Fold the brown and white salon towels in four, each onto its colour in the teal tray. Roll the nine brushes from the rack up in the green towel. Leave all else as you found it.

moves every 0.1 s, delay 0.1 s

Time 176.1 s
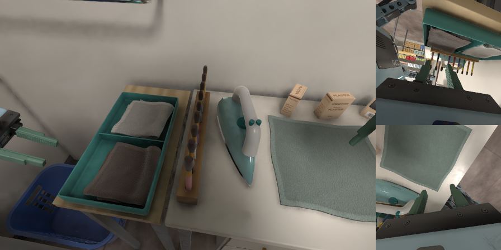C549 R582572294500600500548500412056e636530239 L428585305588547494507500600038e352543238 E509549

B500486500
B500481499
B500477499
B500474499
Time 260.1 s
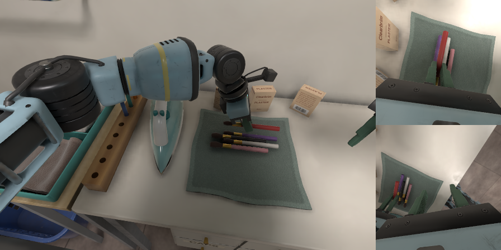C549 R582573294500600500548500412056e636530240 L545604337546588493484500401011e449551311 E509549

L500513500
L499513500
L499511500
L499510500
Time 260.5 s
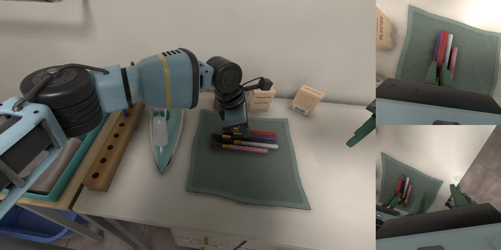C549 R582574294500600500548500413056e636530240 L545610337546588493484500401011e450554311 E509549

L500506500
hold
hold
hold
L500500500500500500514
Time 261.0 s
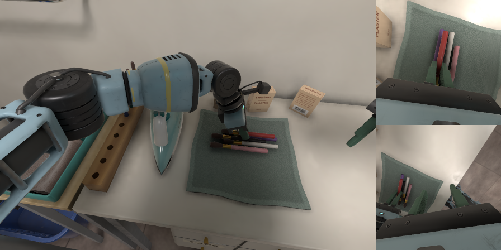C549 R582574294500600500548500412056e636530240 L545613338546588493484500401011e450555311 E509549

hold
L500500500500500500504
hold
hold
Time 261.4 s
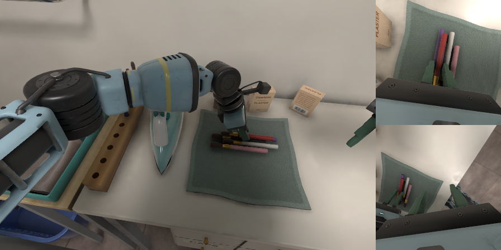C549 R582574294500600500548500412056e636530240 L545613338546588493484500401020e450555311 E509549

hold
L500498500500500500503
L500495500
L500490500
L500485500
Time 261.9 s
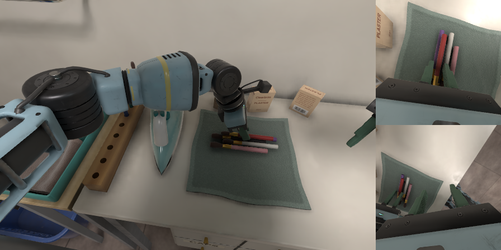C549 R582574294500600500548500412056e636530240 L545611338546588493484500401023e450555311 E509549

L500480500499500500504
L500477500
L500481500
L500491500
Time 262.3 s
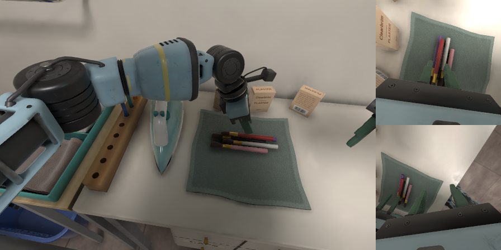C549 R582574294500600500548500412056e636530240 L545602337546588492484500401027e449551311 E509549

hold
hold
hold
L494487491497494500504e489488502
L487475483494488500500e478480504
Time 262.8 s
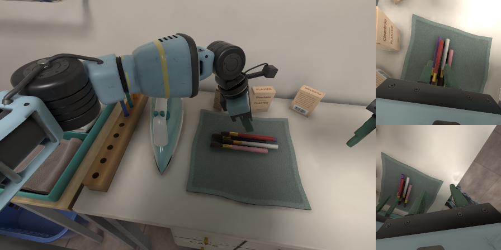C549 R582574294500600500548500412056e636530240 L545601338546588492484499401027e449550311 E509549

L484469480492486500500e474479503
L484472481491486500500
L485474487492486500500
L484478491492486500500
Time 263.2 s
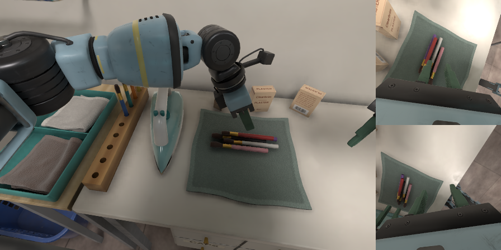C549 R582573294500600500548500413056e636530240 L539589330548587492503489401031e439541312 E509549

L485482495490486499503
L485484499489485498500
L485485501489485498496
L485485501489485498500
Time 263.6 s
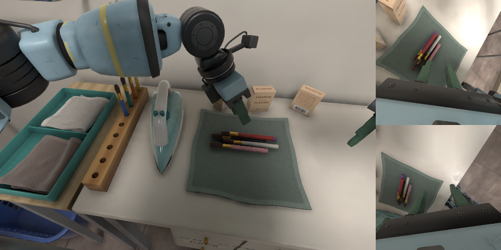C549 R582573294500600500548500412056e636530240 L532581327551586491525475406034e430538312 E509549

L485486500489485498500e482493497
L485486501489485498500
L485487501489485498500
L484489501489485498500
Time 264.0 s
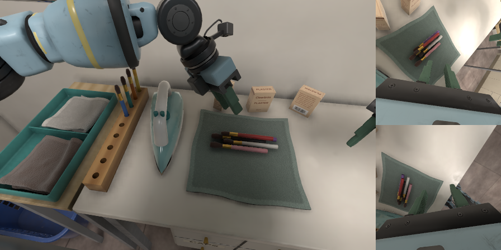C549 R582574294500600500548500412056e636530240 L526575328556582489544460420030e422536311 E509549

L484488502489485498500
L484488502489485498500
L484489501489485498500
L483490501490485498500e480495493
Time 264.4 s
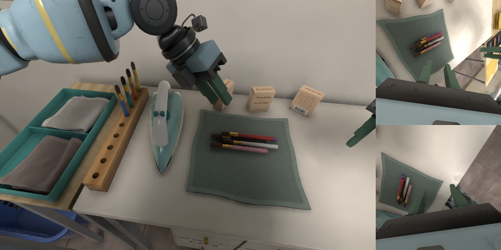C549 R582574294500600500548500412056e636531240 L519570329560579489559447440030e414535309 E509549

L482491502489485498500e479495492
L482492502489485498500e480497492
L482493503489485498500e480499492
L482492504490485497500e480498491
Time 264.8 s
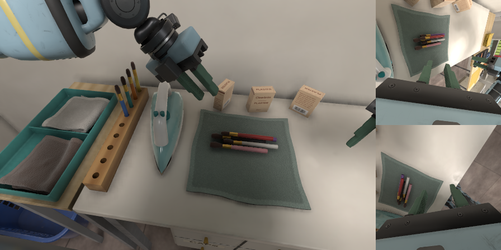C549 R582574294500600500548500412056e636531240 L511566330565576491569437464030e405534306 E509549

L481495504489485498500
L481495503489485498500
L480498504489485498500
L480498504489485498500
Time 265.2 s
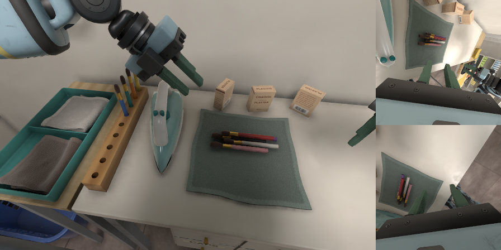C549 R582573294500600500548500412056e636530240 L503562331569572495572431492030e396533302 E509549

L479499505489486497500
L479499506489488497500
L477500507489489497500
L476500509488489497500e483502488
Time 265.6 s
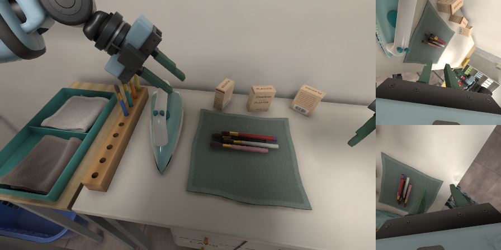C549 R582573294500600500548500412056e636530240 L494562333572569498568429518030e388534297 E509549

L475500511488488497500
L475500512489488497500
L475502513489488497500
L474501513488488497500
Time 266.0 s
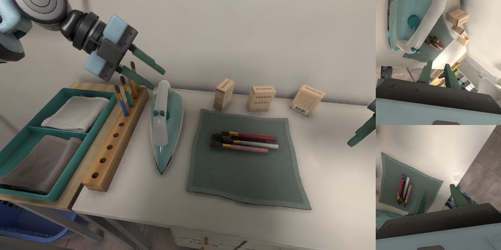C549 R582573294500600500548500412056e636530240 L483562338576565499560431542030e381536292 E509549

L474501514488489497500
L473501514489489496500
L474502514489488496500
L474503513488488497500
